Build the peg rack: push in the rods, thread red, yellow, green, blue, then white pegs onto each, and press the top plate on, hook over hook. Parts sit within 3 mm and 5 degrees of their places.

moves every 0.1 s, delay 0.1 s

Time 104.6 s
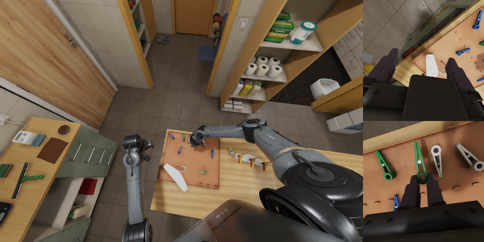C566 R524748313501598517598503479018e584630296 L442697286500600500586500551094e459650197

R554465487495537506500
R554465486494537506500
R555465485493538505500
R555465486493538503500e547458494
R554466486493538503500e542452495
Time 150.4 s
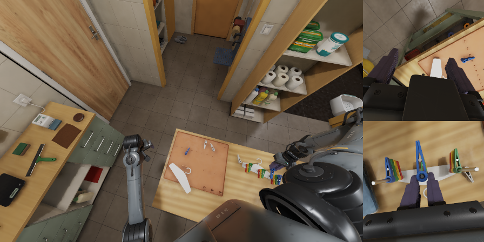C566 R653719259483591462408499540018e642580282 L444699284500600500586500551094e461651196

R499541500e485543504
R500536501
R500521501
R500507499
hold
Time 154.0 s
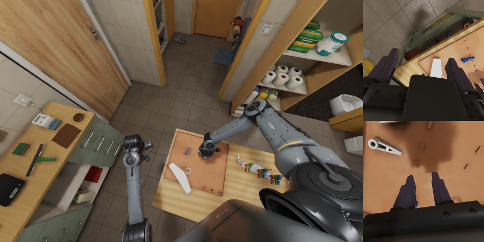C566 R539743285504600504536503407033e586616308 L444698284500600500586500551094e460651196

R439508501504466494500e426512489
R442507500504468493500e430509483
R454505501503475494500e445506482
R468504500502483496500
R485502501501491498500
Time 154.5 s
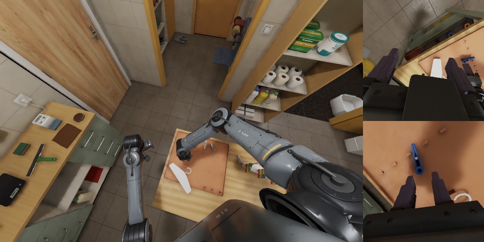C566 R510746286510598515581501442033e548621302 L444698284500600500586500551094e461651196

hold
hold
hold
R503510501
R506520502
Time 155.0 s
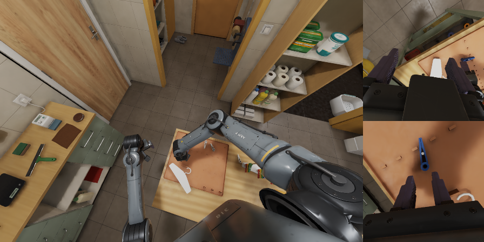C566 R507747286510598516584501446033e544622300 L444699284500600500586500551094e461651196

R505522501e505516487
R503519502e504515487
R502516503e500510489
R501512503500500500500e497507492
R501507501
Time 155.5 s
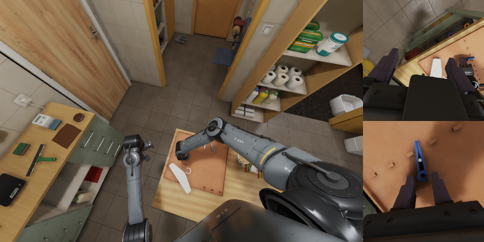C566 R509758287510598516584500446033e545629294 L444699284500600500586500551094e461651196

hold
hold
hold
R500500500500500500476
hold
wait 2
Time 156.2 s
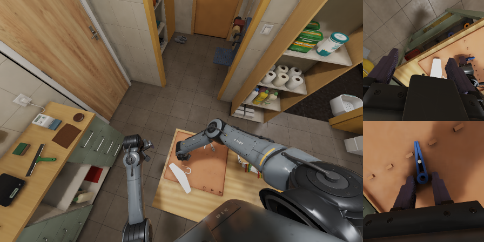C566 R510759288511598516584500446030e544629292 L444699284500600500586500551094e461651196

hold
hold
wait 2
R503487500500502500500
R509476499500506501500
R525476499499518504500
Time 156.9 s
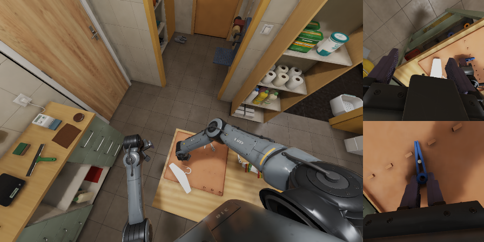C566 R510757287511598516583500445018e545628294 L444699284500600500586500551094e461651196

R541481495498530507500
R550483493497536507500
R550483493497537507500e566488512
R550483493497538506500e565485506
R550483494496538505500e565483500
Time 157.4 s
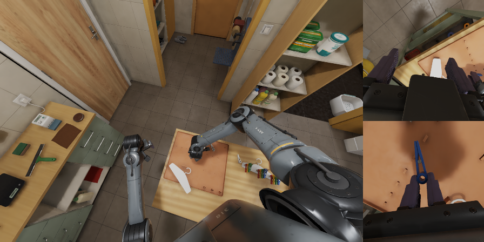C566 R531745285506599508543505410018e575622305 L444699284500600500586500551094e461651196

R550484494495537504500e563481495
R550484493495537504500e560478492
R550483493495537503500
R549483494495537502500
R549483494494537501500
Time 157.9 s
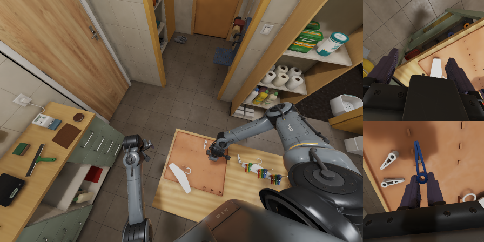C566 R559736281501600497472498404018e609611302 L444699284500600500586500551094e461651196

R549483493494536501500
R549483493493536500500
R549483494493537499500
R549483494493537498500
R549483493492536497500
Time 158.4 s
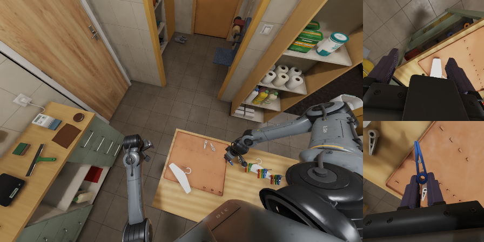C566 R586726278495599487416489446018e631594292 L444698284500600500586500551094e461651196

R549483493491536496500
R549483494491536496500
R549483494491535495500
R546484495491533495500
R536487495493526496500
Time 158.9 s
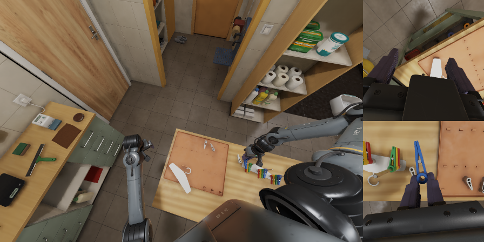C566 R613717274489597476401493514018e642577284 L444699284500600500586500551094e461651196

R525491497495518496500
R512496498497509498500
hold
hold
hold
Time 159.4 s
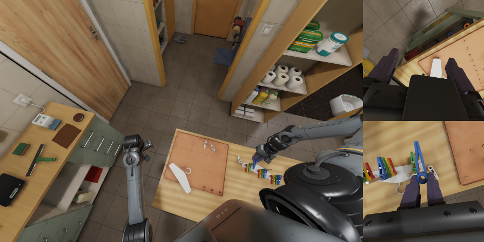C566 R625712272487595472410500543018e644572281 L444699284500600500586500551094e461651196

R500500500
hold
R501500499
R506501496
R512502492
R515502490
R514502491
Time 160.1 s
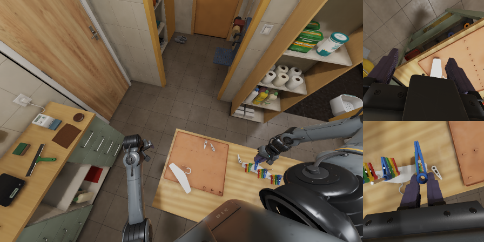C566 R628713270487595472409500542018e644572281 L444699284500600500586500551094e461651196

R508503495500499499500
R502505499
R500508500
R500511500
R500516500
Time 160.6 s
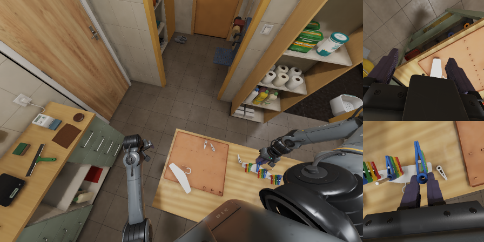C566 R631716268488595472409500542018e643573281 L444699284500600500586500551094e461651196

R500522500
R500530500
R500535500e487534509
R499531499e487530508
R499523501501500500500e489523506
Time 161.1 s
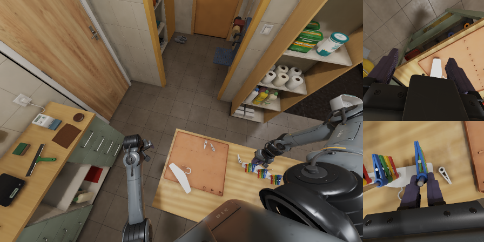C566 R631729268487595471409501542018e639587285 L444699284500600500586500551094e461651196

R501513500e495512501
Re499504499
hold
R499500500
R499500500500500500515
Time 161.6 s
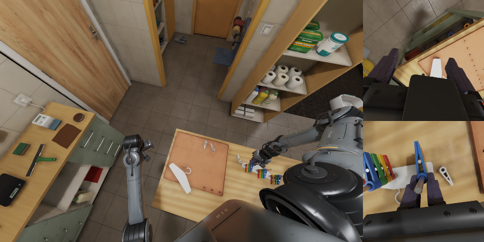C566 R631736268487595472409500542018e636593286 L444699284500600500586500551094e461651196

hold
hold
hold
hold
hold
R503489505
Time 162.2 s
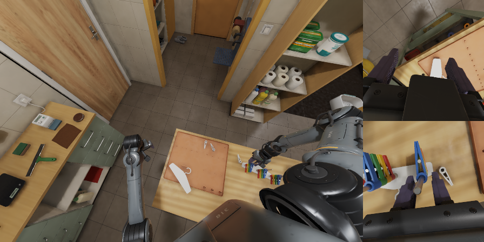C566 R631736268487595472409500542033e636593286 L444699284500600500586500551094e461651196

R504481512500499500500
R501490521499492500500
R491509524497484500500
R478529518496478501500
R472539508495475501500
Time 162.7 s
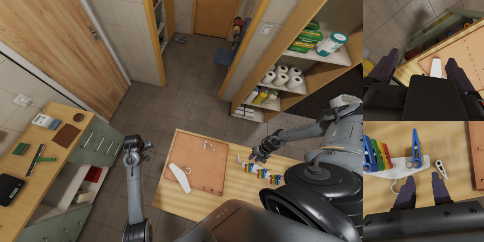C566 R631733276491595469405501530033e636591288 L444699284500600500586500551094e460651196

R475535502495478500500
R482525502497485500500
R493512501499493500500e485513506
hold
hold
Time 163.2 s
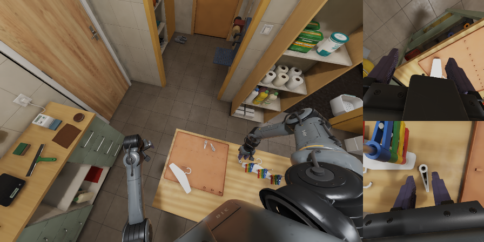C566 R620748278501592461400500498033e621609294 L444699284500600500586500551094e461652196

R500500500500500500500
R499502499
R499510497
R499518495
R499521494
